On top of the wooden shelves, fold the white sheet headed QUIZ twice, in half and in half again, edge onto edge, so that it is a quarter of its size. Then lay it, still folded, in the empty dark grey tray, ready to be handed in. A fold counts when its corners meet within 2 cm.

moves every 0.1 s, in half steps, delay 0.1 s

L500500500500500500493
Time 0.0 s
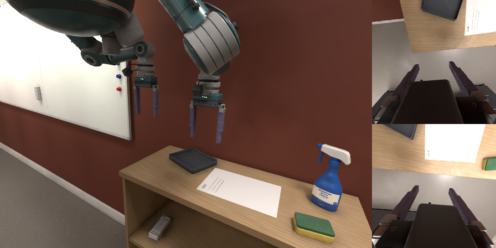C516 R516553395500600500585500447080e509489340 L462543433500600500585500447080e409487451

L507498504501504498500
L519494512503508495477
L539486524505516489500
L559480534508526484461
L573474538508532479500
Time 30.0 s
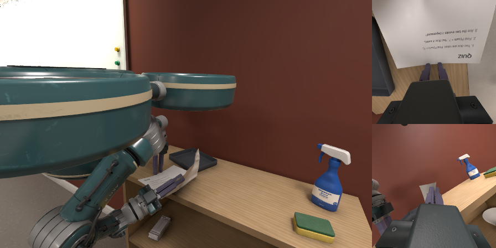C516 R500589396580468550559560445002e444574322 L471614447497600503432500427019e420556463

R514524485520500524500
R507514493
hold
hold
hold
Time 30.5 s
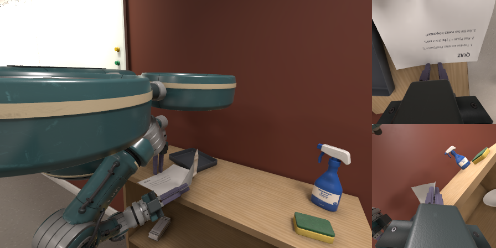C516 R503594392585474546547576456002e446575321 L471614447497600503432500427019e420556463

hold
hold
hold
hold
hold
R496492502494500494500
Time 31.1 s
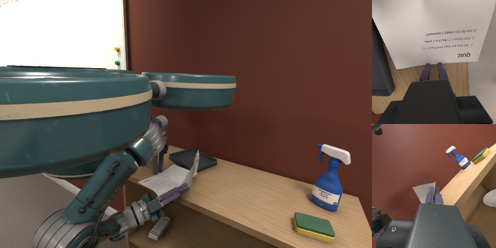C516 R503594392585474546547576455002e446575321 L471614447496600503432500427019e420556463

R491484506488500485500
R484472514476500474500
R475464522467500466500
R468462529461500460500
R463464533461500457500
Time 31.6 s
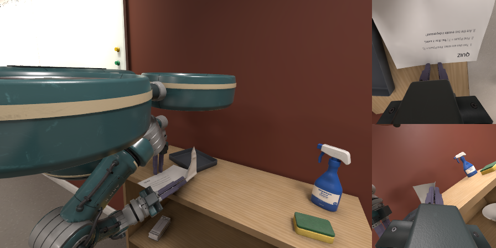C516 R499587396579467552561554442002e444573321 L471614447496600503432500427019e420556463

R461468537461500457500
R458472537461500457500
R457478539461498457500
R456484541461498457500
R456488541460498459500
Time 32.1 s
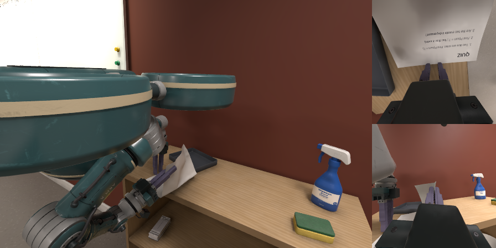C516 R490581404567460563572512432002e441572323 L471614447496600503432500427019e420556463

R456492541458500458500
R457498539458500458500e504500498
R457504539459500456500e507504497
R457512539461498457500e506504499
R457520539461498457500e501504503
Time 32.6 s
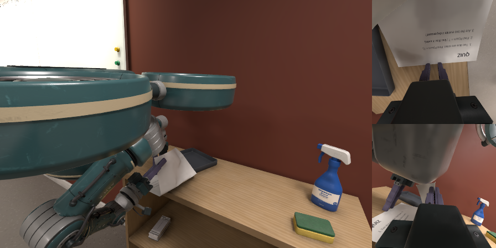C516 R480580414553463577567463436002e440571323 L471614447496600503432500427019e420556463

R457528539460498459500e499504506
R458534537458500458500e499506506
R462538535460500459500e500508507
R463546533459500456500e496508510
R468554529460498459500e497508512
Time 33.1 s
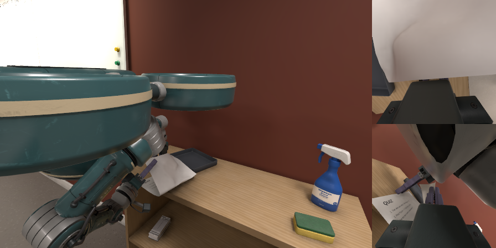C516 R470589424540476588544421458002e439573325 L471614447496600503432500427019e420556463

R469560528458498458500e496508514
R475566522460498459500e500512512
R480568518460500459500e498512515
R485560512467500466500e500510512
R490546508475500475500e502508508
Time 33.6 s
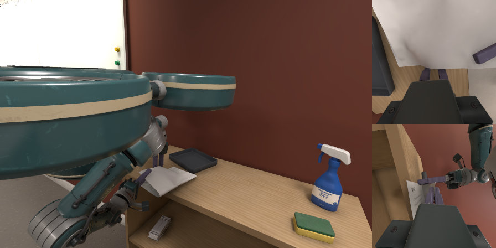C516 R464604430535493594513402487002e439576329 L471614447496600503432500427019e420556463

R495538504481500481500e501506506
R496532502483500485500e501506506
R497526501489500488500e502506504
R497516501493500493500e504506500
R498508499495500497500
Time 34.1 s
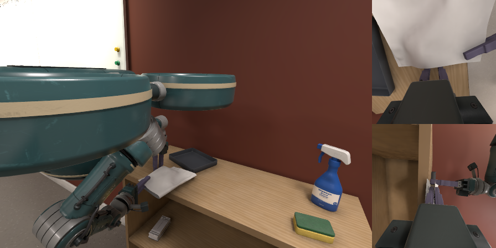C516 R463611430534499594501400498002e439577330 L471614447496600503432500427019e420556463

hold
hold
hold
L493500503
L487488506
L475462513e480476518
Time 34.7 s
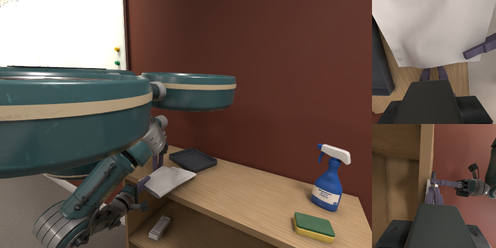C516 R463611430534500594500400500002e439577330 L469614448496600503432499427019e419556463

L467436522500500500524e470462526
L470430519494500494500
L479438511487500487540
L494456501479502477540
L511474493476502474540
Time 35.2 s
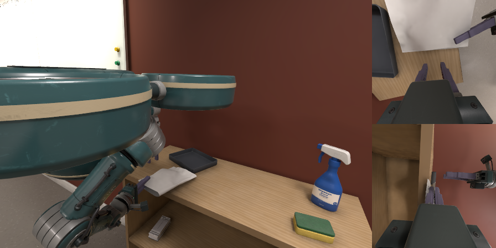C516 R463611430534500594500400500002e440577329 L464599451504600496432500427042e409550469

L541490471479500480537
L568498451489500488500
L588504434
L594508429
L598514429
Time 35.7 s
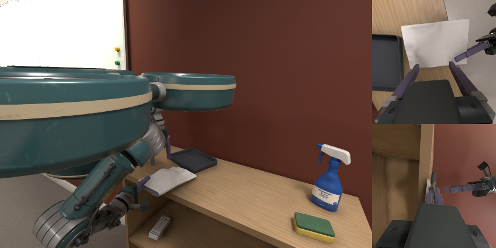C516 R463611430534500594500400500002e439577330 L480599440514598486431500428079e420551464

L593518433
L575528450
L555538464
L538544477
L528544482
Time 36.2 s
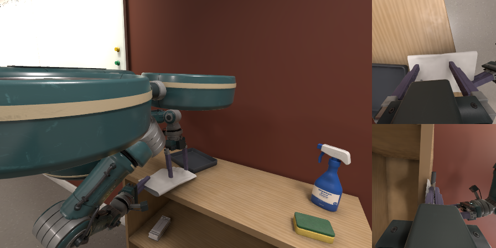C516 R463611430534500594500400500002e439577330 L497606428514598487431500428079e435553451

L522538488
L518532490
L513522494
L509516494
L505506496
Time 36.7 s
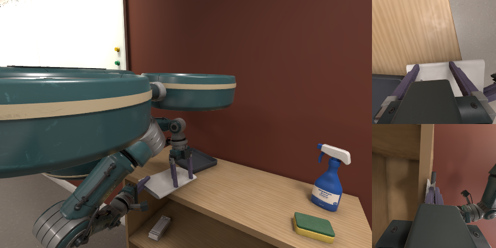C516 R463611430534500594500400500002e439577330 L501612426514598487431500427079e438555446

L502500497498500499500
hold
L500500500
hold
hold
L500506500
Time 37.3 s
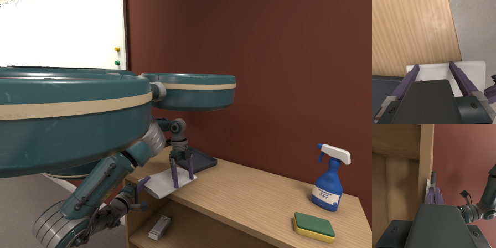C516 R463611430534500594500400500002e439577330 L501613425514598486431500427079e438555446

L500514500
L500518500
L501516498
L501516498
L501512498
L501494498
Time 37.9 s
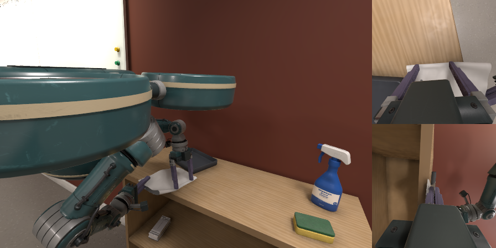C516 R463611430534500594500400500002e439577330 L501614426514598486431500427079e438556445

L503474502
L519468512
L530480523
L528506520
L516526512
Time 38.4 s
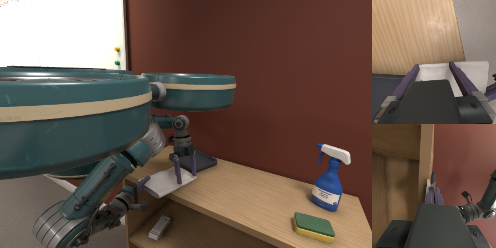C516 R463611430534500594500400500002e439577330 L505610428514598486431500427079e440552443

L505534503
L502532501501500498500
L501520498
L500512500
L500494500
